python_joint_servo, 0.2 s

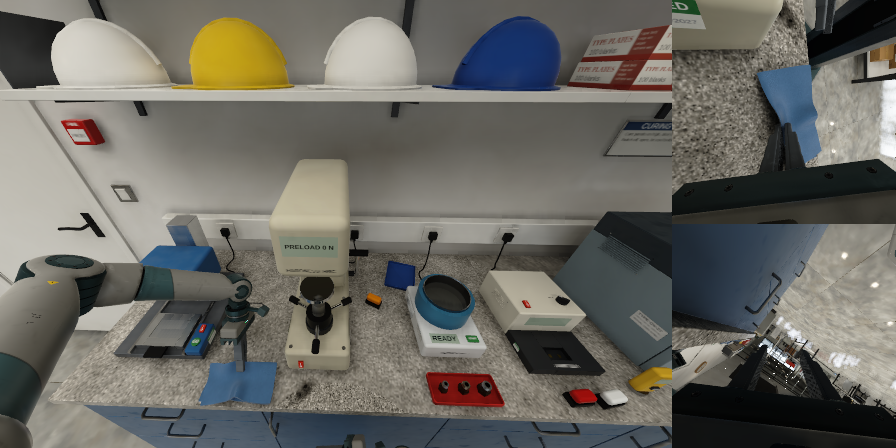R joints -6 23 -50 89 103 -39 45, 257 88 799, 0 96 -27, -87 -13 -48, 60. L joints 77 42 -119 90 100 -69 -47, 465 309 894, -43 -1 -90, -90 0 43, 5. Torso joints 915. Camera 143 4 1659, 83 2 -56, 3 -100 0
right.servo_j([-0.097, 0.398, -0.868, 1.554, 1.793, -0.688, 0.779])
right.gripper.move(0.060)
left.servo_j([1.344, 0.736, -2.081, 1.570, 1.746, -1.209, -0.814])
left.gripper.move(0.005)
torso.move(0.915)

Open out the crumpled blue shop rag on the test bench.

left.servo_j([1.332, 0.670, -2.040, 1.397, 1.794, -1.260, -0.918])
left.gripper.move(0.000)
